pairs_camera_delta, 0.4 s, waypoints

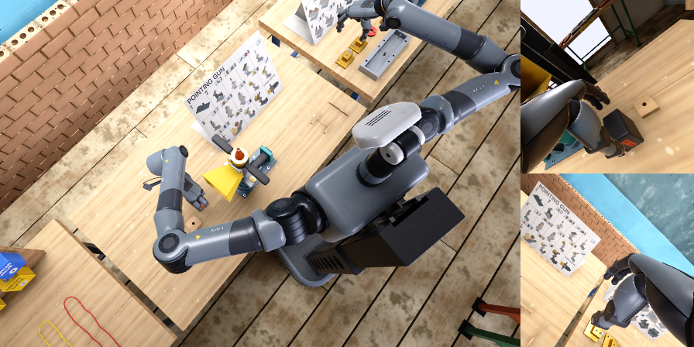R 313 -484 1096, 0 29 96, -83 -53 17, 66, tips 17 6 124, 27 88 125, 6 89 124, -13 40 67. L -254 94 1213, 0 30 96, -80 -58 18, 76, tips 16 0 124, 28 -92 125, 6 -93 125, -13 -40 66. Base. Camera 1302, 0 -29 -96

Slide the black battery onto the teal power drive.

R: position x=+0 y=+0 z=+0 rotation rx=+0.0 ry=+0.0 rz=-0.1 grip=+1 thumb thumb_x=+0 thumb_y=+0 thumb_z=+0 index index_x=+0 index_y=+0 index_z=+0 middle middle_x=+0 middle_y=+0 middle_z=+0 ring ring_x=+0 ring_y=+0 ring_z=+0 | L: position x=+0 y=+7 z=+29 rotation rx=+0.0 ry=-0.2 rz=+0.2 grip=-1 thumb thumb_x=+0 thumb_y=+0 thumb_z=+0 index index_x=+0 index_y=+0 index_z=+0 middle middle_x=+0 middle_y=+0 middle_z=+0 ring ring_x=+0 ring_y=+0 ring_z=-1
